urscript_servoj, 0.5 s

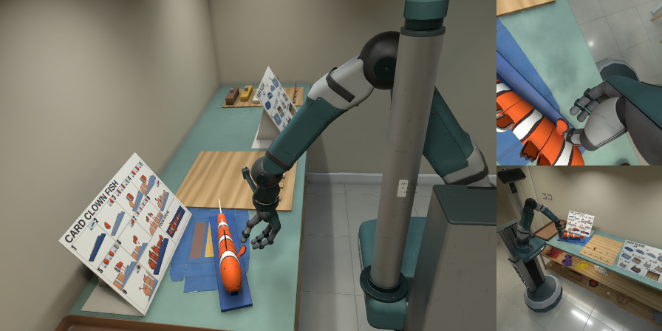R joints -79 27 117 30 146, 143 480 950, -22 63 -74, 33 -66 -67, 22, tips 15 28 124, 24 66 126, 6 65 125. Torso joints 673. Base. Camera -568 303 1637, 83 19 -52, 16 -98 -9
servoj([-1.3862, 0.4647, 2.0434, 0.5251, 2.5467])
rq_move(196)
set_thumb([0.015, 0.028, 0.124])
set_index([0.024, 0.066, 0.126])
set_middle([0.006, 0.065, 0.125])
set_torso([0.673])
set_base([0.000, 0.000, 0.0000])

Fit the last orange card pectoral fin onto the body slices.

servoj([-1.3901, 0.3874, 2.1799, 0.3165, 1.9403])
set_middle([0.006, 0.066, 0.125])
set_base([0.000, 0.000, 0.0002])
